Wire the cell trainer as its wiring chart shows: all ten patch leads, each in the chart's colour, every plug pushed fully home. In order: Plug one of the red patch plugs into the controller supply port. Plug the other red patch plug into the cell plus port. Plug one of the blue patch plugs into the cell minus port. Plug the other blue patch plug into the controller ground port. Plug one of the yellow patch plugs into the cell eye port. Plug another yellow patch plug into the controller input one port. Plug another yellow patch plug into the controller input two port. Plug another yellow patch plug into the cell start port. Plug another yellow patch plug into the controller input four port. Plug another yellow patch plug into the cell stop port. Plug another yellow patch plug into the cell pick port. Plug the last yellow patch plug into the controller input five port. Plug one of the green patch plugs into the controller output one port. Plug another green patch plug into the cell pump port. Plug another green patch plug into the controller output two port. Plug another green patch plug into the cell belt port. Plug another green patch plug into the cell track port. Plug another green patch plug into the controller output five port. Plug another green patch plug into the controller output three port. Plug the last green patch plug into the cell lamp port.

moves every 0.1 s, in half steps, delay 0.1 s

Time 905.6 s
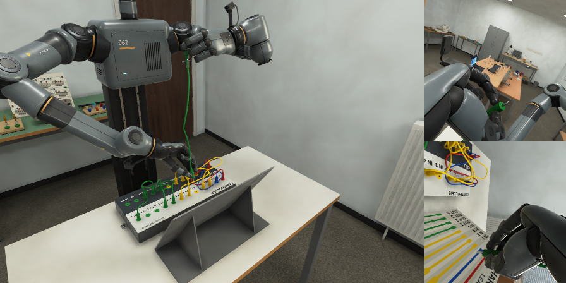C528 R484619425571564471536502593006t517535623i524557625m506557625r487541559e369540411 L482526431411545509520520596001t518467608i525444609m506455566r487458558e537535532

Rr500501498
hold
R499498502 L502502501e502492501
R494494501 L515508507496500495500
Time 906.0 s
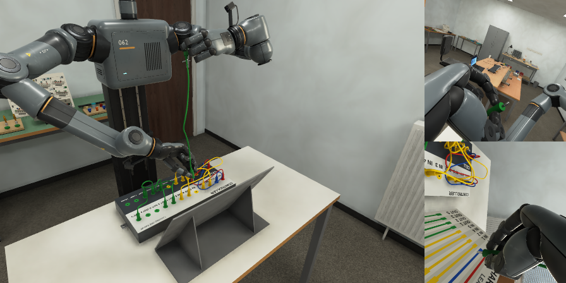C528 R484619425571564471536502593005t517535623i524557625m506557625r487542557e369540411 L482526431411545509520520596001t517467608i525445609m506455566r487458558e537535532

R491488504 L530516512490500489500e507484523
R485482505 L544528520486500484500
R481478507500502500500 L553536525483500482500
R481476507 L556542527482500480500
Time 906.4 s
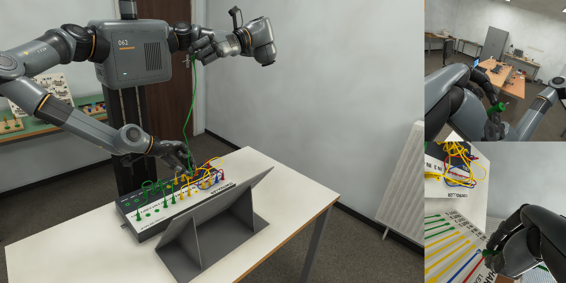C528 R482617425571564471536502593005t517535623i524557625m506557625r487542556e366538411 L488530433415552506521524595001t517467608i525445609m506455566r487458558e538533537

R481476507 L554546526482500480500
R482476506 L552548523480500479500
R484476507502500501500 L550550519480500479500
R484474507 L543554517481500477500
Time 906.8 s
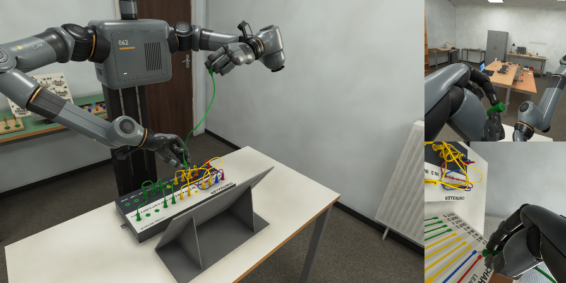C528 R478612427571564471537502593005t517535623i524557625m506557625r487542556e362534412 L500540439424564497525534591001t517467608i525445609m506455566r487458558e539536545

R485474505 L538558519481500477500
R489474507499502502500 L533560518482502475500
R490474505 L532562517482504475500e495526523
R494472506 L528564515482504475500
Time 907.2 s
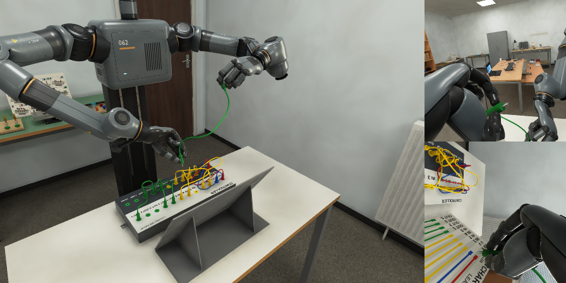C528 R474606428570565470538502593005t517535623i524557625m506557625r487542556e358529412 L509553442436576487532542585001t517467608i525445609m506455566r487458558e539540552

R494472506 L527566514484504476500
R496470507 L525568513485504474500
R497472505 L520566513483504473500
R496472507502500501500 L514570511483504473500
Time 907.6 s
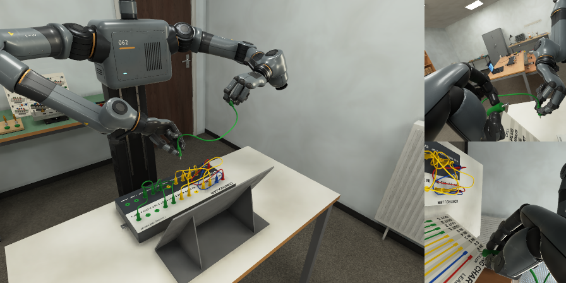C528 R473600429570565470538502592005t517535623i524557625m506557625r487542556e356524413 L516568445451584479543545578001t517467608i525445609m506455566r487458558e537545557

R496470507502502501500 L508570510482504475500
R495470509 L499574506483506473500
R495472509 L493574503483508473500
R496470507 L488574497485508474500
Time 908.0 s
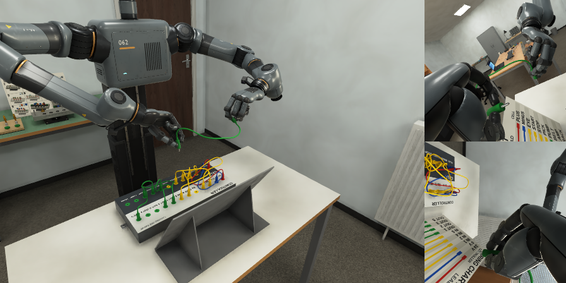C528 R472594431569565470539502592005t517535623i524557625m506557625r487542556e355518414 L519584447467589469555545571001t517467608i525445609m506455566r487458558e535551561

R497470505 L485572493488508474500
R497472505 L480570490488508474500
R499472506 L477570491485508474500
R500470504500502500500 L476568490485508474500
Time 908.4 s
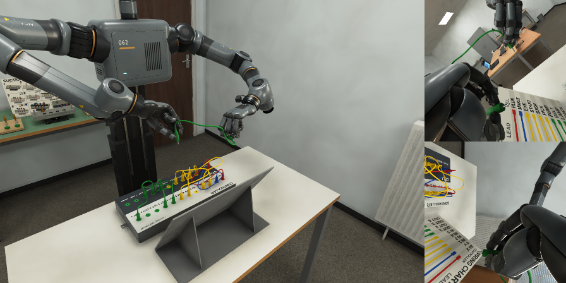C528 R471587432569565470539501592005t517535623i524557625m506557625r487542556e354513416 L516601445482590461567540562001t517467608i525445609m506455566r487458558e533557561

R500470504 L475566487485508474500
R499470506 L472560488486508473500
R500470504 L470560488486510473500
R500470504502500501500 L466552486485510472500
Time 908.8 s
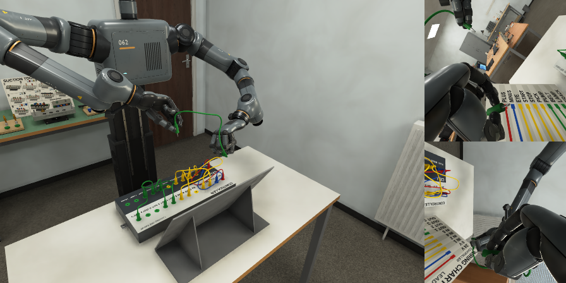C528 R471581433569565469540502592005t517535623i524557625m506557625r487542556e353508417 L511615442497588452578532554001t517467608i525445609m506455566r487458558e530565560

R500470504 L463550487486512473500
R501470506 L460546485486512473500
R501470506500502500500 L459542482486512473500
R502472504e496486507 L455538482488512474500t502496498e480526483
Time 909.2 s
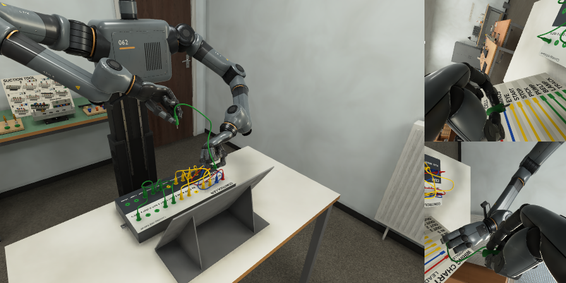C528 R471574434569566470540501592005t517535623i524557625m506557625r487542556e352503419 L504626439510581442588520543001t517467608i525445609m506455566r487458558e526571557

R502472504 L453534481488510474500
R502474501e497490505 L457530483489510477500
R501478503 L462524486489508479500
R503484502 L470518488492506486500
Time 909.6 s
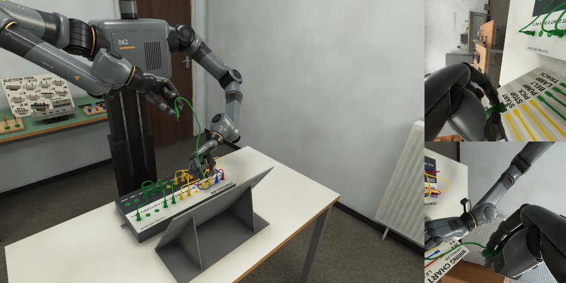C528 R472568435569566469540501591005t517535623i524557625m506557625r487542556e351500421 L495634434520572434594506534001t517467608i525445609m506455566r487458558e522576553

R503490502e500500500 L479510492495506490500
R502494501 L489506495
hold
hold
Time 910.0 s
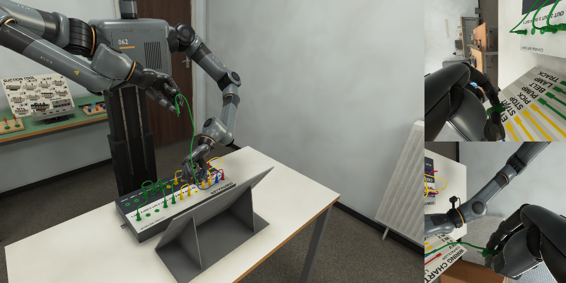C528 R472566435568566469541501591005t517535623i524557625m506557625r487542556e351500421 L490637432523567430595499530001t517467607i525445609m506455566r487458558e521577550

L499498502
hold
Lt501497499i500502499
Lt500499500i500501500
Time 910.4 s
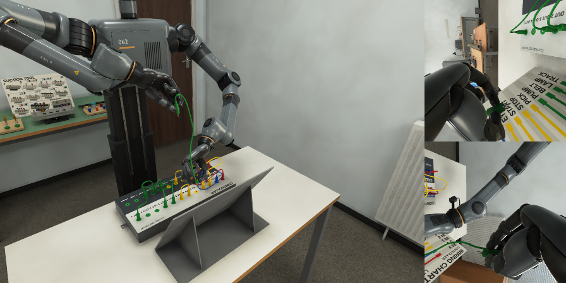C528 R472566435569566469540501591005t517535623i524557625m506557625r487542556e351500421 L490636432523568430595499531001t517467607i525445609m506455566r487458558e521577550

Lt500501500i500499500
Lt500502500i500499500
Li500497500
Lt500507500i501490500m500501504r500501504
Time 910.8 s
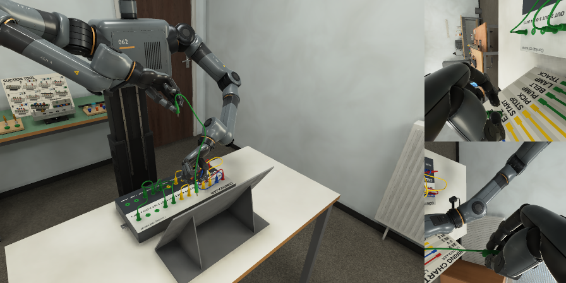C528 R472566435569566469540501591005t517535623i524557625m506557625r487542556e351500421 L490636432523568430595499531002t517469608i525444609m506455566r487458558e521577550

Lt500510499i501486500m500501507r500502506
Lt500511501i501486500m500501507r500502506
Lt500508501i501491500m500500505r500501504
Lt500504500r500500503
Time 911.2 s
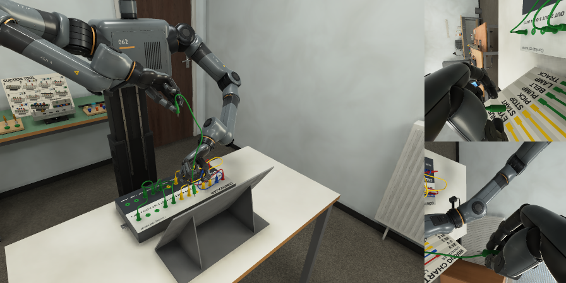C528 R472566435569566469540501591005t517535623i524557625m506557625r487542556e351500421 L490636432523568430595499531020t517479608i526429609m506457573r487460564e521577550

hold
Lm500500501
L499500502
L494500513
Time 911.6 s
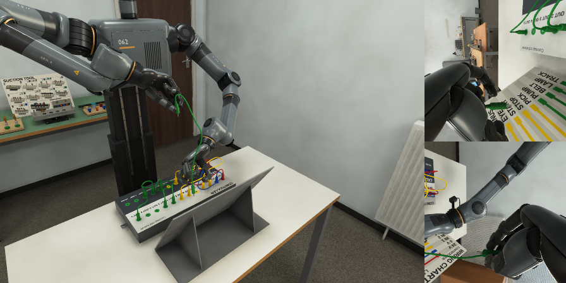C528 R472566435569566469540501591005t517535623i524557625m506557625r487542556e351500421 L490636432523568430595499531023t517481607i526426609m506457574r487460566e521577550

L486502527
L479504541
L476506551
L476506554500498500500
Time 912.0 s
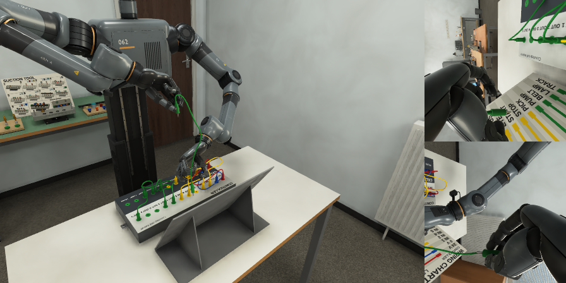C528 R472566435569566469540501591005t517535623i524557625m506557625r487542556e351500421 L487637438523568430595499531023t517481607i526426609m506457575r487460566e522576554

L476506554
L476506554
L476506554
L479506546
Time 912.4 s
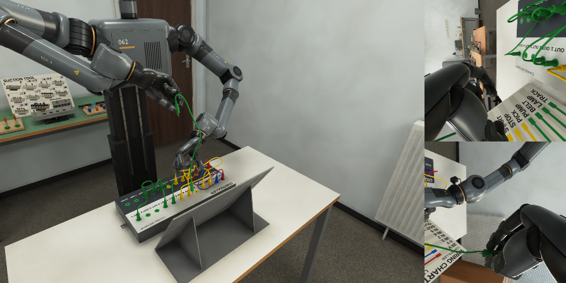C528 R472566435569566469540501591005t517535623i524557625m506557625r487542556e351500421 L482638450524568430595499531023t517481607i526426609m506457575r487460566e524573562

L483506539
L487504529
L490504520
L496502510
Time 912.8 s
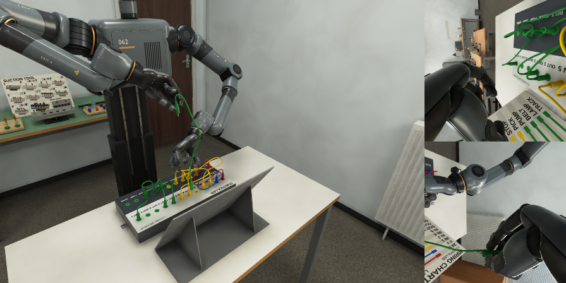C528 R472566435569566469540501591005t517535623i524557625m506557625r487542556e351500421 L478639458524568430595499532023t517481607i526426609m506457575r487460566e524571568

hold
L500500500
hold
hold
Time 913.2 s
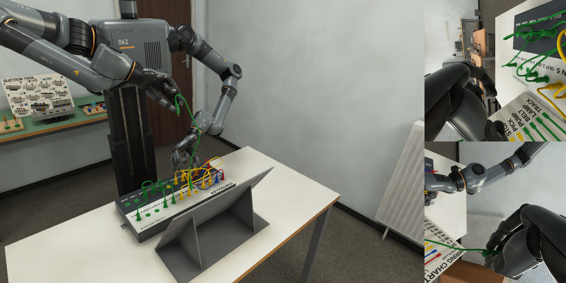C528 R472566435569566469540501591005t517535623i524557625m506557625r487542556e351500421 L478640459524568430595499531023t517481607i526426609m506457575r487460566e524571569

hold
hold
Lt500500501i500499501
Lt500503506i500494508m500499508
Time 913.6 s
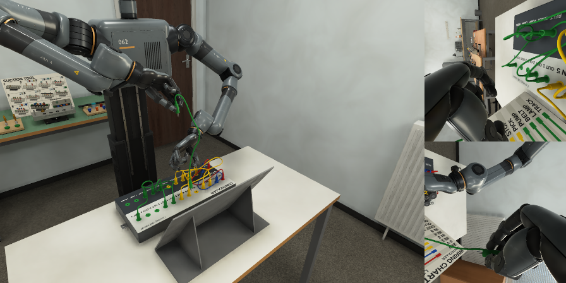C528 R472566435569566469540501591005t517535623i524557625m506557625r487542556e351500421 L478640459524568430595499531023t517481607i526426609m506457575r487460566e524571569

Lt500513514i501483515m500489530
Lt500525514i502474513m500462546
Lt500526508i502479506m500440539
Lm500455519
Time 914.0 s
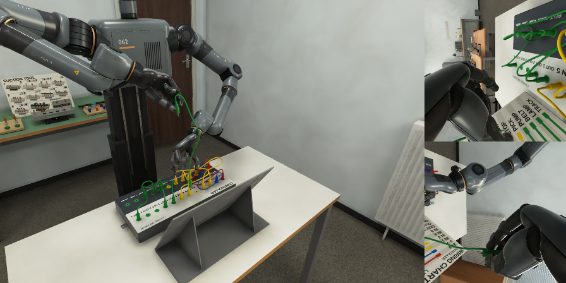C528 R472566435569566469540501591005t517535623i524557625m506557625r487542556e351500421 L478640459524568430595499531065t517500623i528402625m506435616r487460566e524571569

Li501495499m500474502
Lt500503499m500489499
hold
hold
